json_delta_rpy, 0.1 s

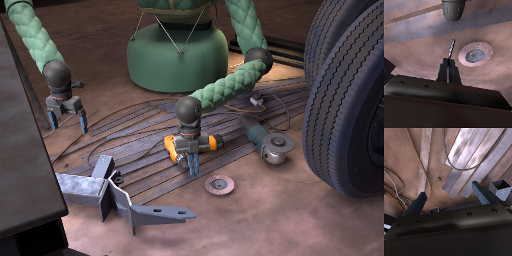R 882 -87 168, 0 0 -100, 0 100 0, 110. L 888 374 78, 27 15 -95, -47 88 0, 5. Camera 1886 719 909, -80 -28 -53, -31 95 -3

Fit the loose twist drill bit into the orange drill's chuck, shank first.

{"right": {"position": {"x": 0.0, "y": -0.2, "z": 0.0}}, "left": {"position": {"x": -3.5, "y": -2.4, "z": -5.5}, "rotation": {"roll": 0.5, "pitch": -0.6, "yaw": 1.8}, "grip": 0.00}}
